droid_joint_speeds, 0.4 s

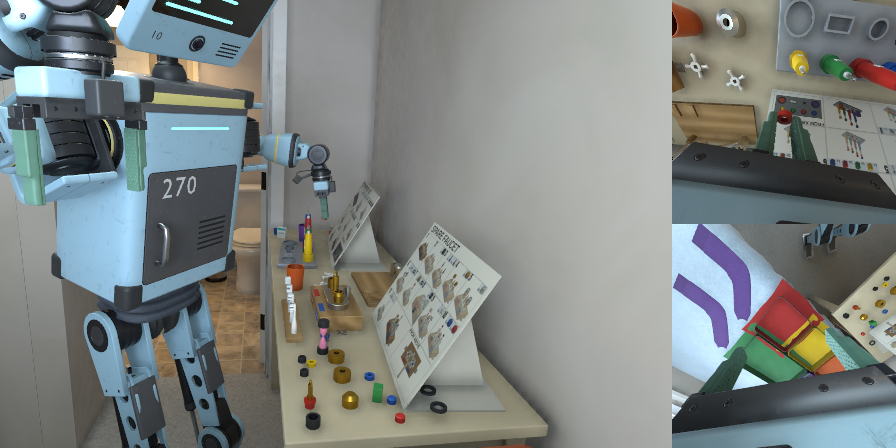R joints 122 77 -84 110 -74 115 -143, 337 -428 1232, 0 0 -100, 0 100 0, 110. L joints 103 141 -102 119 83 -76 3, 69 635 990, 13 5 -99, -41 91 -1, 20. Torso joints 514. Base. Camera 809 -761 1317, -44 87 -22, 89 45 4

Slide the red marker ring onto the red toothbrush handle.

[0.00, 0.00, 0.00, 0.00, 0.00, 0.00, 0.00, 0.00, -0.04, 0.18, 0.12, -0.56, 0.16, -0.06, -0.46, 0.99, 0.000, 0.000, 0.000, 0.000]
